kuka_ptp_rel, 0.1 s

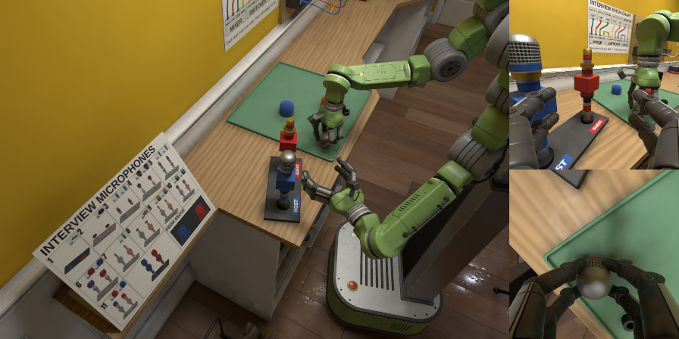R joints -15 -38 59 65 148 104 -148, 364 -122 41, 0 0 -100, 64 -77 0, 19, tips 19 -17 146, 18 18 146, -18 18 146, -18 -17 146. L joints 45 -35 32 69 127 -119 16, 372 136 159, 61 -79 0, -79 -61 0, 97, tips 18 56 147, 18 -57 147, -18 -56 147, -18 56 147. Torso joints 839. Base. Camera 435 830 946, 12 -64 -76, -98 -20 0

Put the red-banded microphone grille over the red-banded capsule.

R: PTP_REL {A1 0.03, A2 -0.83, A3 1.54, A4 0.72, A5 -0.97, A6 2.01, A7 -1.00}
R: GRIP(4.4)
L: GRIP(96.8)
